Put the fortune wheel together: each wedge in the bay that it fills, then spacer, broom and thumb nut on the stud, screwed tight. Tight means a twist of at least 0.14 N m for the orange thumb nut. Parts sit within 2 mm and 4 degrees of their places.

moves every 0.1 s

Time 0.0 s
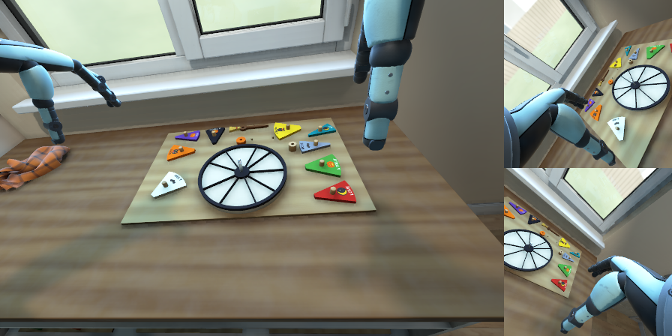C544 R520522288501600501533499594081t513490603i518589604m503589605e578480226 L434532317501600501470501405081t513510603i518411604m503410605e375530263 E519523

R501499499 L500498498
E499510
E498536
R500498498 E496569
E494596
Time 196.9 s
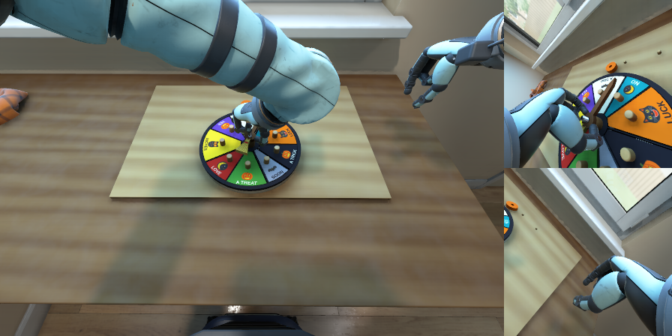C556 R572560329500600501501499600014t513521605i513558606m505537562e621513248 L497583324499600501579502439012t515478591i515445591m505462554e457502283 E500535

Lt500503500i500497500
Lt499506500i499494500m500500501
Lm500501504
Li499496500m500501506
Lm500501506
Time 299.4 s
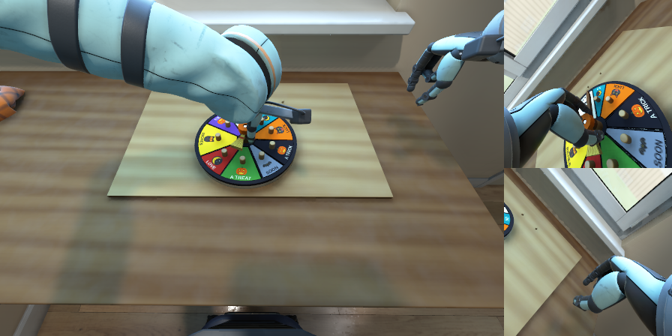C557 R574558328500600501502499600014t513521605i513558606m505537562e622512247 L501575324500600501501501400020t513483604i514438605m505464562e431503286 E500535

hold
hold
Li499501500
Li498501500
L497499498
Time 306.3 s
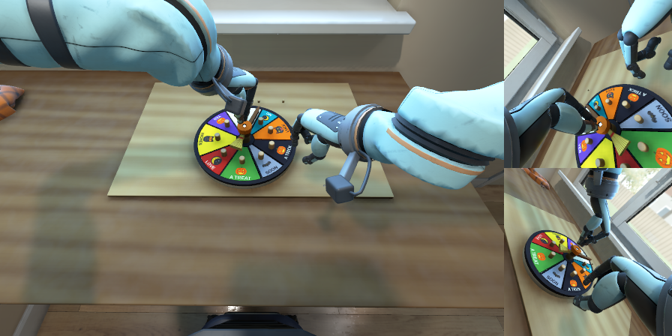C557 R522572308490598516458482589014t513521605i513558606m505537562e608511268 L497569327502600501445502416000t510467605i514459605m505464561e413512285 E500535

Lt500525501i500464502m498482535
Lt502534500i501460500m498461540
Lt501532497i503469498m499453528
R499498499 Lt501524496i503480496
Li503489497m500482501
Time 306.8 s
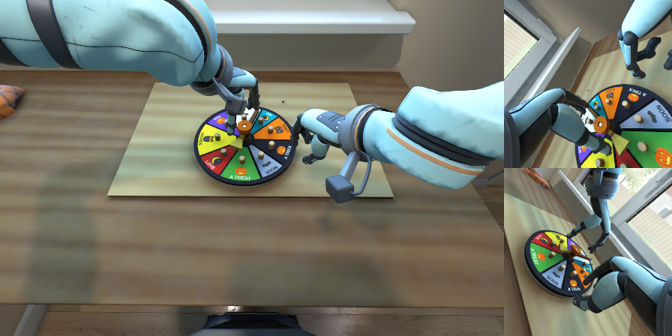C557 R522572308490598516458482589014t513521605i513558606m505537562e608511268 L497569327502600501445502416073t513504605i516417606m503420606e413512285 E500535

Lm500490499
Ri499501500
Rt508504500i499507500m500500503
Rt529517495i500526498m499503519
Rt541533484i502544489m498534542
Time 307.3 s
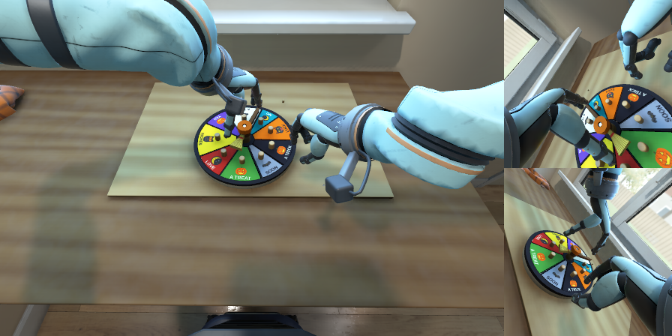C557 R522572308490598516458482589014t522525605i512566606m505536567e608511268 L497569327502600501445502416081t512511603i518411604m503411605e413512285 E500535

Rt536547470i507549481m498579530
Rt509552462i506538479m499585507
Rt493540469i507518488
Rt492520483i505508493
Rt495505496i501497504
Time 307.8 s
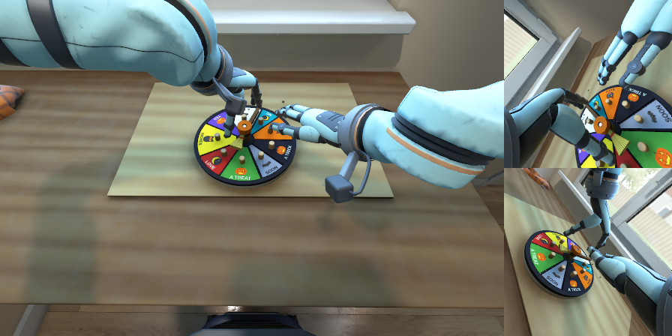C557 R522572308490598516458482589022t551585563i521616586m503623591e608511268 L497569327502600501445502416081t512511603i518411604m503411605e413512285 E500535

Rt498491507i494475517m500475513
Rt492479511i492446523m500431508
Rt483468509i494436516m501418481
Rt473461499i498451504m502439463
Rt478470495m502475466
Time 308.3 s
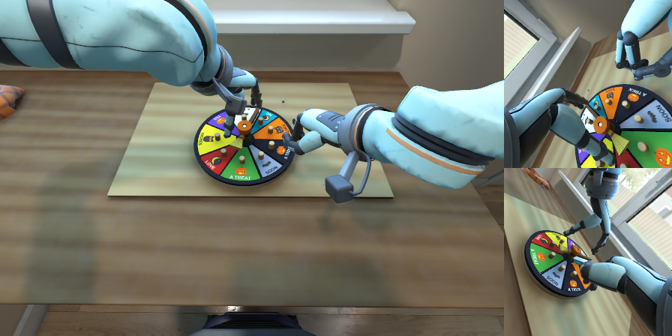C557 R522572308490598516458482589000t534557574i513555608m504542581e608511268 L497569327502600501445502416081t512511603i518411604m503411605e413512285 E500535

Rt485481496
Rt493492497i500496499
Rt497498498m500499495 Lt500498501i500502501m500503501
R499499499t498498498i501495499 Lt500493501i500507501m500508500
R498499498 Lt500488501i500512501m500513500
